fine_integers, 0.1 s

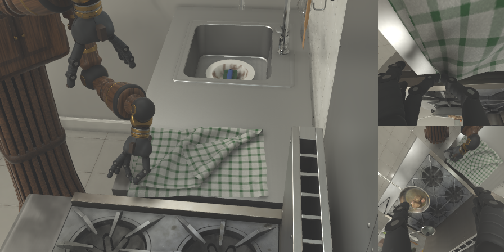R 666 29 583, 0 0 -100, 0 100 0, 126, tips 0 -75 145, 23 74 147, 0 74 147, -23 74 147. L 536 133 47, 22 -40 -89, 87 50 0, 0, tips 0 7 145, 23 -78 145, 0 -5 148, -23 -78 145. Camera 1598 -367 1225, -63 43 -64, 59 80 -4
66595,2884,58263,13,-31409,5,12610,0,-7531,14509,2303,7362,14674,0,7362,14674,-2303,7362,14674,53587,13301,4724,13574,23519,-3325,0,0,748,14495,2303,-7758,14507,0,-478,14781,-2303,-7828,14518

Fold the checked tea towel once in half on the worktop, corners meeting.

66581,2866,58272,20,-31409,4,12610,0,-7528,14510,2303,7360,14675,0,7360,14675,-2303,7360,14675,53655,13111,4291,13588,23522,-3257,0,0,-959,13610,2303,-7843,14495,0,2261,13144,-2303,-7794,14533
